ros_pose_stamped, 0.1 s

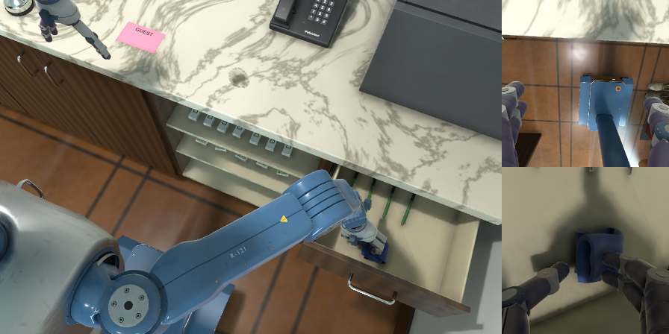R 482 -598 37, 0 -43 -90, 0 -90 43, 35, tips 0 -26 145, 12 25 146, -12 25 147. L 546 225 422, 0 0 -100, 0 -100 0, 126, tips 0 75 145, 12 -74 147, -12 -74 147. Camera 108 -401 1208, 36 15 -92, 40 -92 0
right_pose: {position: {x: 0.4821, y: -0.5979, z: 0.0368}, orientation: {x: 0.975, y: -0.001, z: 0.001, w: 0.221}}
right_gripper: {position: 0.0347}
right_thumb: {thumb_x: 0.0000, thumb_y: -0.0265, thumb_z: 0.1455}
right_index: {index_x: 0.0115, index_y: 0.0255, index_z: 0.1463}
right_middle: {middle_x: -0.0115, middle_y: 0.0251, middle_z: 0.1465}
left_pose: {position: {x: 0.5462, y: 0.2253, z: 0.4216}, orientation: {x: -1.000, y: 0.000, z: 0.002, w: 0.000}}
left_gripper: {position: 0.1261}
left_thumb: {thumb_x: 0.0000, thumb_y: 0.0751, thumb_z: 0.1454}
left_index: {index_x: 0.0115, index_y: -0.0741, index_z: 0.1465}
left_middle: {middle_x: -0.0115, middle_y: -0.0741, middle_z: 0.1465}

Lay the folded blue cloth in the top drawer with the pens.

right_pose: {position: {x: 0.4819, y: -0.5917, z: 0.0465}, orientation: {x: 0.975, y: -0.002, z: 0.001, w: 0.221}}
right_gripper: {position: 0.0352}
right_thumb: {thumb_x: 0.0000, thumb_y: -0.0263, thumb_z: 0.1455}
right_index: {index_x: 0.0115, index_y: 0.0249, index_z: 0.1464}
right_middle: {middle_x: -0.0115, middle_y: 0.0262, middle_z: 0.1467}
left_pose: {position: {x: 0.5462, y: 0.2251, z: 0.4216}, orientation: {x: -1.000, y: 0.000, z: 0.001, w: 0.000}}
